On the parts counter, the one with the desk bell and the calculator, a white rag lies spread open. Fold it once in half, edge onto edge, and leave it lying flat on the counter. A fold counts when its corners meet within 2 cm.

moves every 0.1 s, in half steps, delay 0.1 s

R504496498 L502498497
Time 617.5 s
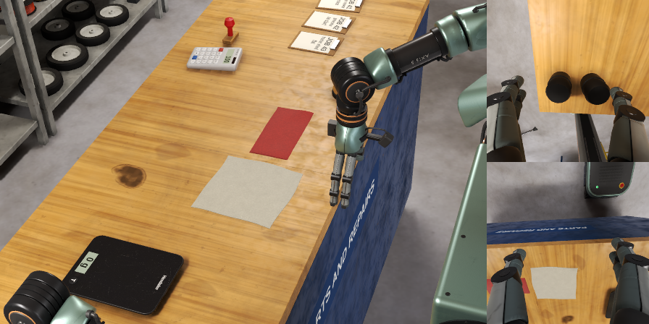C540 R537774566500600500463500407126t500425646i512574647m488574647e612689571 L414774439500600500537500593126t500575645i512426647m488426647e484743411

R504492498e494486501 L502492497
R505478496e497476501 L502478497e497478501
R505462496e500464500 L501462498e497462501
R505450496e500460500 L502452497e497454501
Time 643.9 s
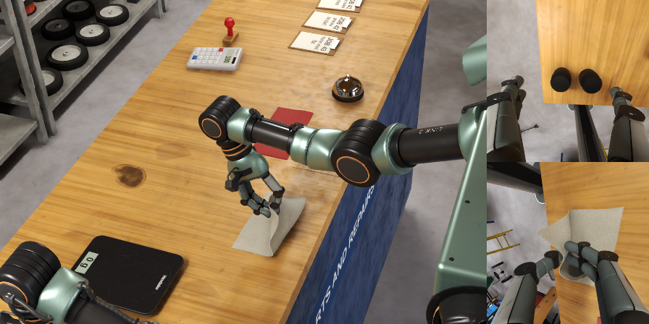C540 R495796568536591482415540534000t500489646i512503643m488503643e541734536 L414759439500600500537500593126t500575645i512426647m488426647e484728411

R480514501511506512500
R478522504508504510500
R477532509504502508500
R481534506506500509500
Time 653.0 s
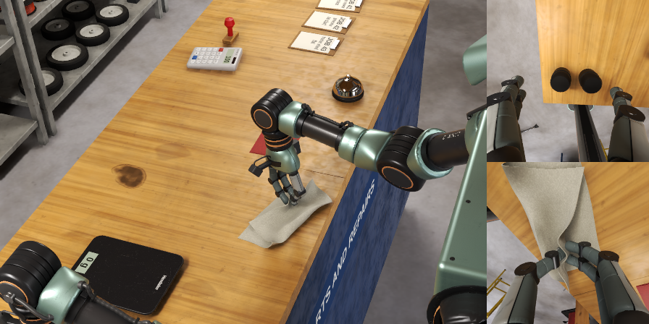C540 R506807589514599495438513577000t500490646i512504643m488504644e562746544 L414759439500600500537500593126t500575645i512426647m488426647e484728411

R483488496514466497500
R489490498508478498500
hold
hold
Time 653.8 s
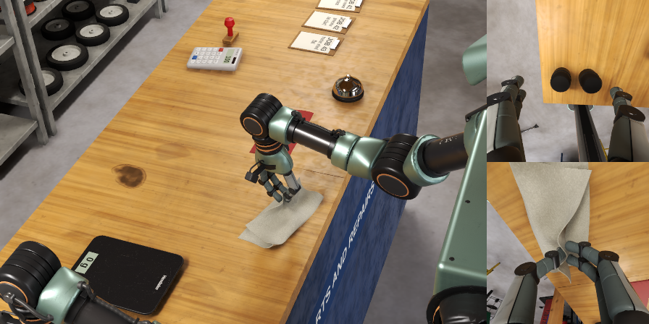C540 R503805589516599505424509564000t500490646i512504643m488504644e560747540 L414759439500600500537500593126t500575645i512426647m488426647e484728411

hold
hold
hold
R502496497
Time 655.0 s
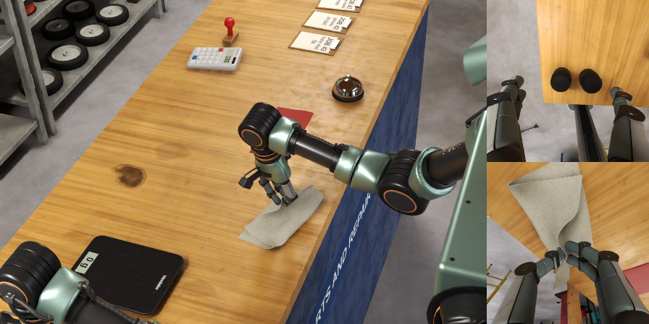C540 R502803583517597515438499578000t500490646i512504643m488504644e562752535 L414759439500600500537500593126t500575645i512426647m488426647e484728411

R485510519500476500500
R482510519500474500500
R483510518498472499500
R484510516498474499500
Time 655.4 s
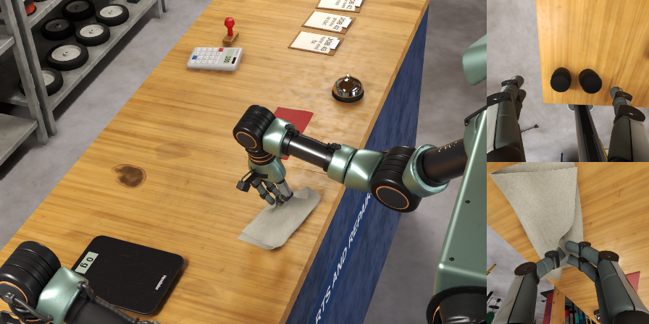C540 R498806588515597517425500566000t500490646i512504643m488504644e558750535 L414759439500600500537500593126t500575645i512426647m488426647e484728411

R493506510500486500500
hold
hold
hold
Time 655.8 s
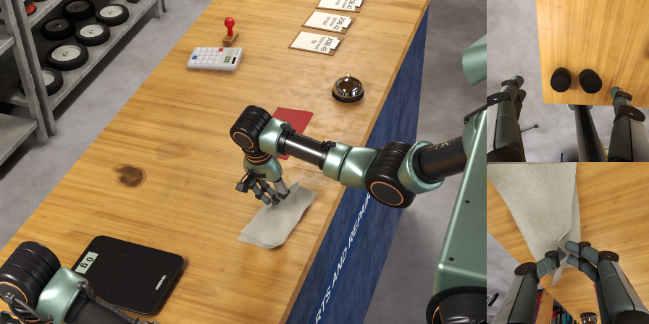C540 R496807590513597518419500559000t500490646i512504643m488504644e556748536 L414759439500600500537500593126t500575645i512426647m488426647e484728411

hold
hold
hold
hold
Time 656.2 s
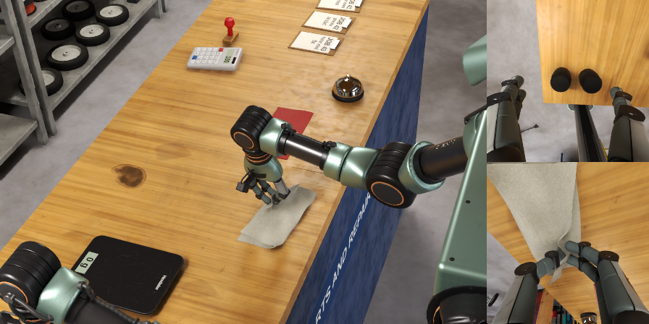C540 R496807590513597518419500559000t500490646i512504643m488504644e556748536 L414759439500600500537500593126t500575645i512426647m488426647e484728411

hold
R499498497499488497500
R497500498499476494500
R496500499497472493500
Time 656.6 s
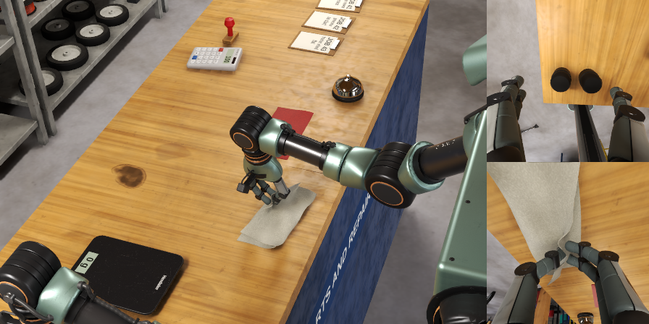C540 R496807590514597519416502554000t500490646i512504643m488504644e556748536 L414759439500600500537500593126t500575645i512426647m488426647e484728411

R497500501497472493500
R497500501497472493500
R497500501499474494500
R498498499501484496500
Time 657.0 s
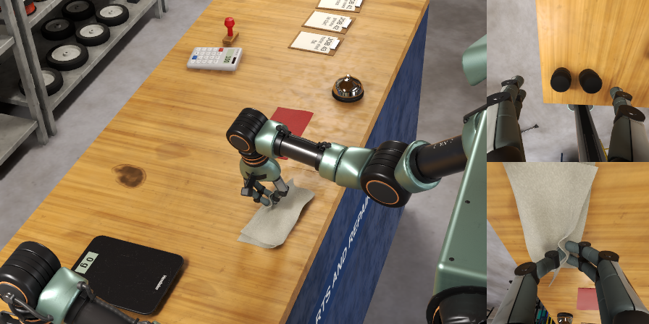C540 R495808590515597519407507535000t500490646i512504643m488504643e554747535 L414759439500600500537500593126t500575645i512426647m488426647e484728411

hold
hold
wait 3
Ri500512503m500512503
hold
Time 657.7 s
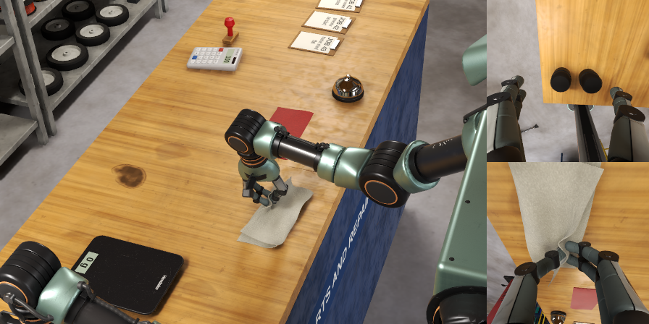C540 R495808590515597520405509531000t500490646i512504643m488504643e553747535 L414759439500600500537500593126t500575645i512426647m488426647e484728411

Ri500513503m500513503
Ri500513502m500513502
Ri500513502m500512502
Ri500513501m500512501
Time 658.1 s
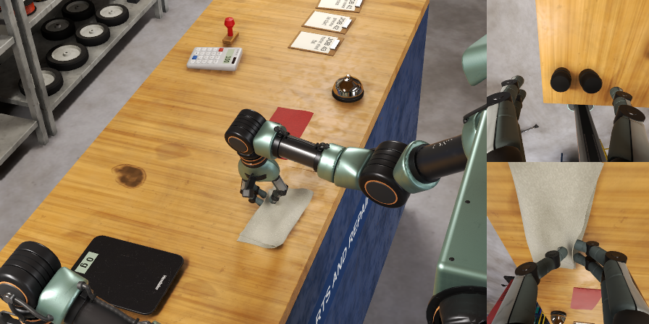C540 R495808590515597520405509531010t500491646i512518647m488518647e553747535 L414759439500600500537500593126t500575645i512426647m488426647e484728411

Ri500512500m500512500
Ri500512500m500512500
Ri500512499m500512499
Ri500511499m500512499
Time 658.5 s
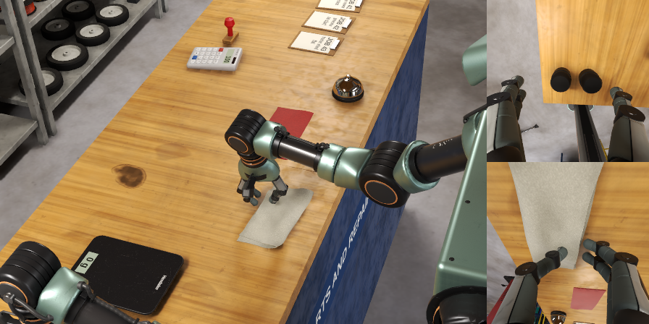C540 R495808590515597520405509531025t500491646i512533648m488532648e553747535 L414759439500600500537500593126t500575645i512426647m488426647e484728411

hold
hold
R501478498t500487501i500486500m500487500
R502458497499500502500t500471500i500494500m500494500
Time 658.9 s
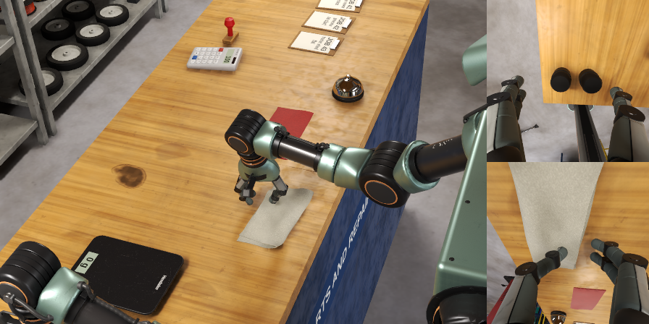C540 R495808590515597520405509531035t500491646i512543647m488543647e553747535 L414759439500600500537500593126t500575645i512426647m488426647e484728411

R507440493494504505500t500471501i500505500m500505500
R515428488489508509500t500466499i500519500m500518500
R520418485484512513500t500470499i500525500m500525500
R522420481482516516500t500469499i500524500m500522500
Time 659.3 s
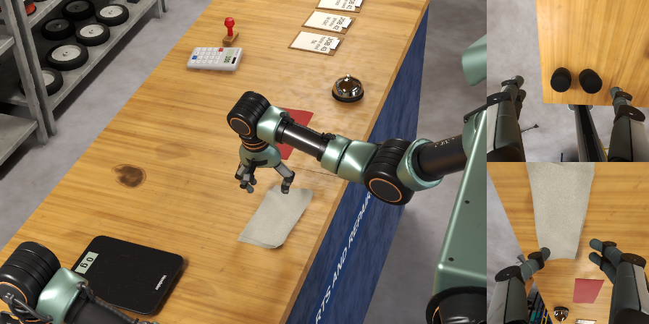C540 R495796589512598516406506533068t500459647i512544647m488544647e557747538 L414759439500600500537500593126t500575645i512426647m488426647e484728411

R521430483482516516500t500478499i500517500m500517500
R518446484483514515500i500512499m500512499
R512470489487508508500t500495500i500507499m500509499
Rt500497499
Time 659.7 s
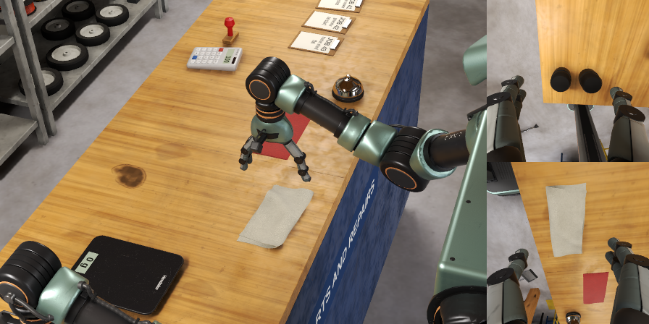C540 R499781585501600502410500543125t500428646i512570647m488569647e565746545 L414759439500600500537500593126t500575645i512426647m488426647e484728411

R499496497t500498500
Rt500499500i500501500
hold
hold
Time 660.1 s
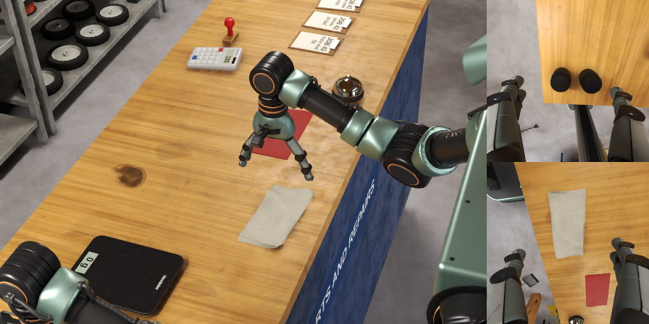C540 R500780585500600500410500544126t500425645i512574646m488574646e566745546 L414759439500600500537500593126t500575645i512426647m488426647e484728411

R499508504502522501500t500509500i500491500m500491500
R497522512502544501500t500512500i500488500m500488500
R493534514500564500500t500511500i500489500m500489500
R492540516500578500500t500508499i500489499m500489499
